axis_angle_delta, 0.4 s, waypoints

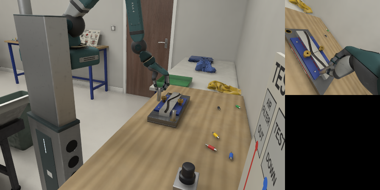R 290 -363 158, -1 0 -100, 52 -86 -1, 11, tips 16 33 124, 21 59 125, 4 59 126. Base. Camera -550 -836 490, 77 53 -36, 58 -81 4

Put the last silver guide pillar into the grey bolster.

position: 15.8 3.2 0.5; rotation: 0.00 -0.02 1.00 16.7; gripper: 0.0; thumb: 0.2 1.8 -0.6; index: -0.1 -1.0 -0.4; middle: 0.1 -0.8 -0.3
